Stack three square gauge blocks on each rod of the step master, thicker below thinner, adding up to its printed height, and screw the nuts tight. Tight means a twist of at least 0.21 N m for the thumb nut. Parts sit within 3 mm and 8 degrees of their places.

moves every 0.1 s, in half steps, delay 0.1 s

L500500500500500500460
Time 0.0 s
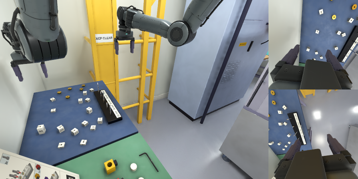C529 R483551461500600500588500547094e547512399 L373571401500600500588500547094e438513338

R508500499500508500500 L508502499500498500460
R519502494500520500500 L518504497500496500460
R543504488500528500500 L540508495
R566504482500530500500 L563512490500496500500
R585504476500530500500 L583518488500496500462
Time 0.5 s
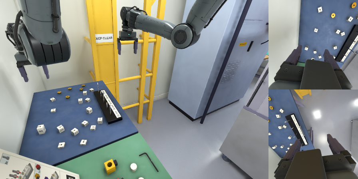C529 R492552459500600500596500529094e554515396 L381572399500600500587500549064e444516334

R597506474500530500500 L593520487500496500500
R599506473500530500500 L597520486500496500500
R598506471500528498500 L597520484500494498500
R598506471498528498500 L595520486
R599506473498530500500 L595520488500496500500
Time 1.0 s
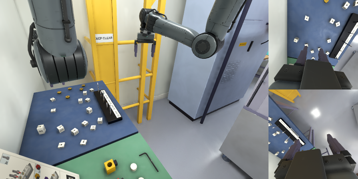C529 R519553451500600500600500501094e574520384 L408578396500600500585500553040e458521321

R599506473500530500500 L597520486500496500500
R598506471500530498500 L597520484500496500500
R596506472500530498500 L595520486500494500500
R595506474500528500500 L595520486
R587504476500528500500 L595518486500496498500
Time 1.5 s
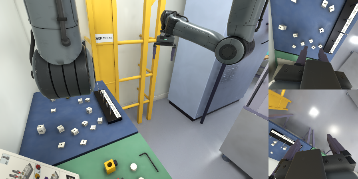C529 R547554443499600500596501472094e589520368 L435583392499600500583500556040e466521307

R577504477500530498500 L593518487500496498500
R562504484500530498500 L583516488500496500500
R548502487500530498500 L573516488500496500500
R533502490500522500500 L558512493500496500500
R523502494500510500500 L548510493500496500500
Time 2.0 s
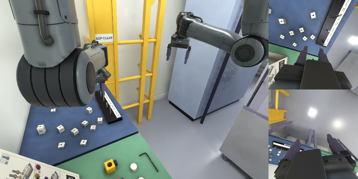C529 R563555439500600500585500447094e595518358 L457587388499600500580500560040e466521301

R512500498 L531506494500496498500
L522504496
L512502500
hold
hold
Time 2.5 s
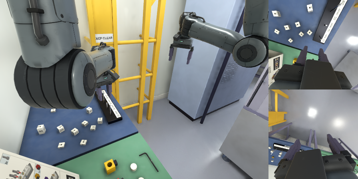C529 R564555438500600500585500447094e595518357 L462589387500600500579500561040e467520300

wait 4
B500499499
B500490492
B500476481
B500461470
B501451462
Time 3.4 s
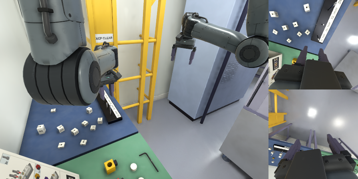C529 R574555440500600500582500443094e605518358 L470588393500600500581500558040e474520307

B502446458
B502447459
B502454464
B501465472
B501479483
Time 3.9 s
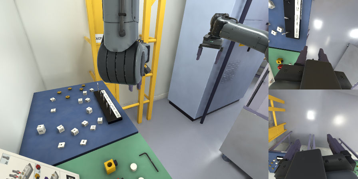C529 R615555444500600500573500432094e631518358 L506589413500600500589500545040e494521327

hold
hold
R496502499
hold
hold
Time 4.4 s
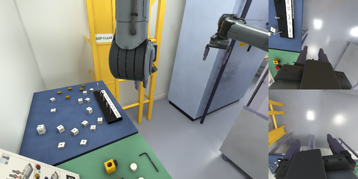C529 R619555444500600500572500430094e633518358 L509589415500600500590500544040e496520328

hold
L489502496500496500500
L473506489500492500500
L451512479500492500500
L431518470500492500500
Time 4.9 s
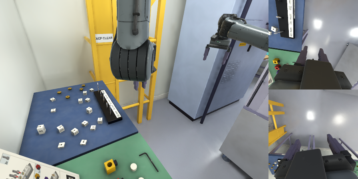C529 R620555444500600500572500430094e633518358 L505589414500600500588500547040e497520325

L418520466500490502500
L412520464500490502500
L407522462500492500500
L407524460500492500500
L407522462500492502500
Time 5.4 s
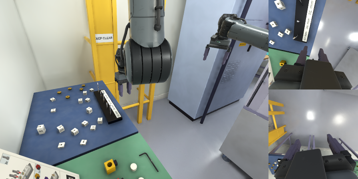C529 R620555444500600500572500430094e633518358 L481595404501600500584500554040e507518321

L407522460500490502500
L407522460500490500500
L409522462500492500500
L407522462500492502500
L407522462500490502500
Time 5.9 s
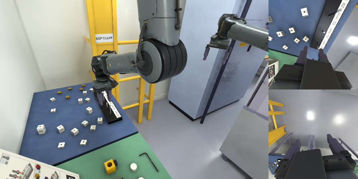C529 R620555444500600500572500430094e633518358 L455602393500600500579499561040e511519328

L407522462500490500500
L407520462498492500500
L407520462498492502500
L407522460500492502500
L409522462500492500500
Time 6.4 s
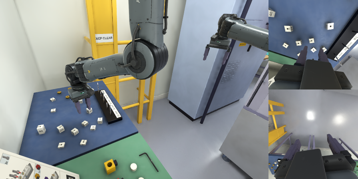C529 R620555444500600500572500430094e633518358 L430608382500600500573500568040e500521338

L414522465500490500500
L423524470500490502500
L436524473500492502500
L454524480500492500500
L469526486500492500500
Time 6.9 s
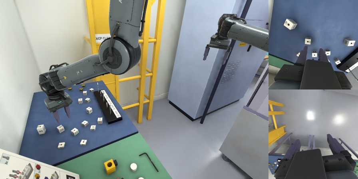C529 R620555444500600500572500430094e633518358 L408615373500600500567500574040e483520344

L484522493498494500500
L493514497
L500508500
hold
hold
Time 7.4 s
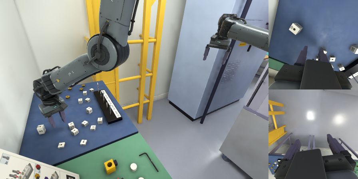C529 R620555444500600500572500430094e633518358 L405619372500600500565500576040e479520345

hold
hold
L509500504502508500500
L523500512502516502500
L541502521500518502500
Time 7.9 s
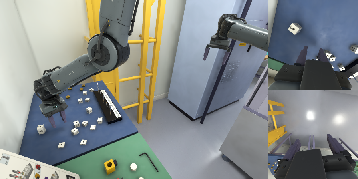C529 R619555444500600500572500430094e633518358 L407619373500600500568500573040e481520344

L554504528500518500500
L550514525500518500500
L538526519500518500500
L523532512500512500500
L509532504500506500500
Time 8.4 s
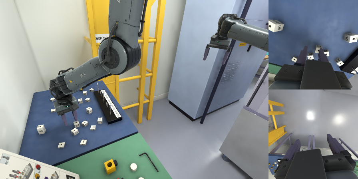C529 R620555444500600500572500430094e633518358 L419623379500600500580500561040e486521342

L500526500
L507528497
L509530496
hold
hold
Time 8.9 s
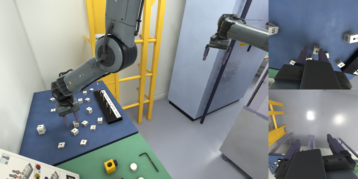C529 R619556444500600500572500430094e633518358 L418625379501600501581498559041e485520343

hold
hold
L509516496497500505494
L511502496
L516486497496500503500
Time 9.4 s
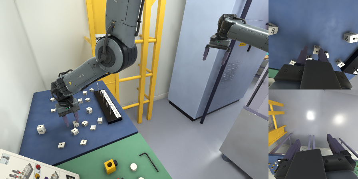C529 R619555444500600500572500430094e633518358 L419625379501600501581498559040e486521343

L514472501
L509478502
L506494501
hold
hold
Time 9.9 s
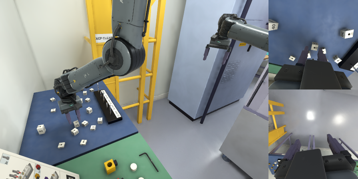C529 R620555444500600500572500430094e633518358 L422621379500600500581500559035e490521341

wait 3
L500502500500484500500
L500502500500466500500
L500500502500448500500
L500500502500434500500
L500500500500430500500
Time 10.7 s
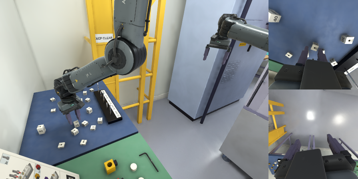C529 R620555444500600500572500430094e633518358 L421621380500600500559500581035e492521345

L500500500500428500500
L498500500498428500500
L500500500498430500500
L500500500500444500500
L502502500500458500500
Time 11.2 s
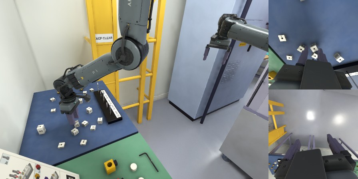C529 R620555444500600500572500430094e633518358 L421621380500600500494500600035e495520355

L502500500498466500500
L500498502498468500500
L500496502500468500500
L502496502500468500500
L502496502500468500500
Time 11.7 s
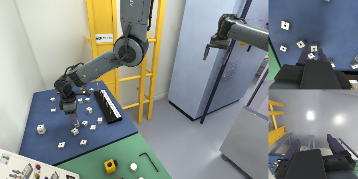C529 R620555444500600500572500430094e633518358 L422620380500600500461500592035e495519359

L503496504500468500500
L502496502500474500500
L501498504500484500500
L500502500498492500500
L500504500
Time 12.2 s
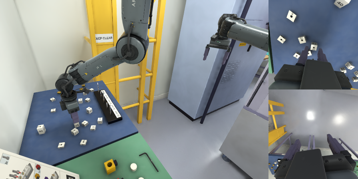C529 R620555444500600500572500430094e633518358 L422620380500600500441500581035e496519363

L500504500
L500504500
hold
hold
hold
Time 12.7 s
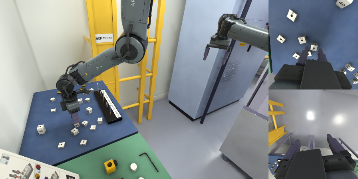C529 R620555444500600500572500430094e633518358 L422621380500600500441500581035e495519363

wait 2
L500512500
L498524500
L498532500
L500534500
L502526500
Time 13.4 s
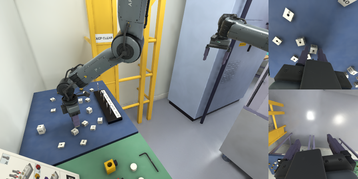C529 R620555444500600500572500430094e633518358 L422627380500600499441501581035e491518364

L500514500
L500506502
L500502500
hold
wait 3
L500500500502498500465
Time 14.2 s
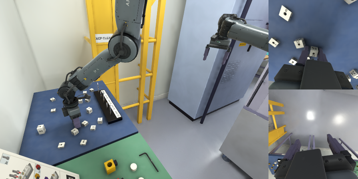C529 R620555444500600500572500430094e633518358 L422629380500600500441500581035e489518364

hold
L500500500500500500500
hold
hold
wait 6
Le501504486
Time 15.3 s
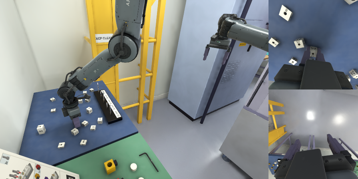C529 R620555444500600500572500430094e633518358 L422629380500600500441500580023e489518364

L498500500e504508467
Le502510455
Le499508453
Le496506456
Le492504457
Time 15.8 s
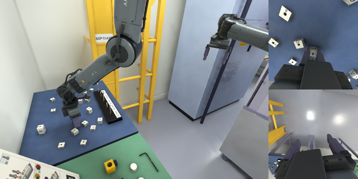C529 R620555444500600500572500430094e633518358 L422629380500600500441500580023e489520353

Le488504457
Le484502460
L502492500e492500469
L502480500500502500500
L516466507
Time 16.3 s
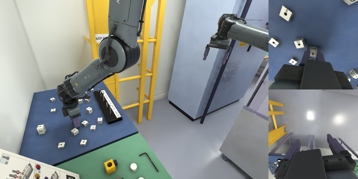C529 R620555444500600500572500430094e633518358 L422628380500600500441500581023e487521343

L535450514500504500500
L557444520500506500500
L572446525500508500500e562498462
L581448530500506500500e555496459
L583452529500506500500e550494462
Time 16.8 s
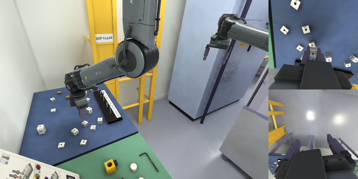C529 R620555444500600500572500430094e633518358 L436614386499600500445500584023e504521334

L583456531500506498500e540492464
L583460531500506498500
L577466528500508500500
L568474524500508500500
L555484520500506500500
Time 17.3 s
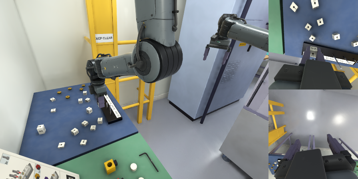C529 R620555444500600500572500430094e633518358 L459603394500600500451500587023e510519324

L542494517500506500500
L529504511
L513510506
L502510502
hold
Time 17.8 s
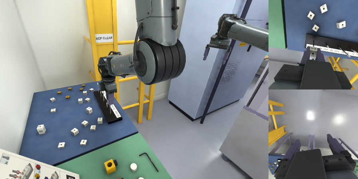C529 R620555444500600500572500430094e633518358 L467603397500600500453500588023e510518323

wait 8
L498500500
hold
hold
hold
hold
hold
L498504500
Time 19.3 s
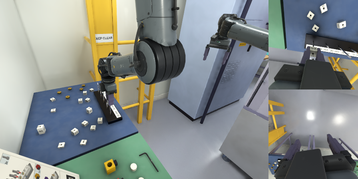C529 R620555444500600500572500430094e633518358 L467603397500600500453500588023e510518323

L498508500500500498500
L500510500
L500510500
L500510500
hold
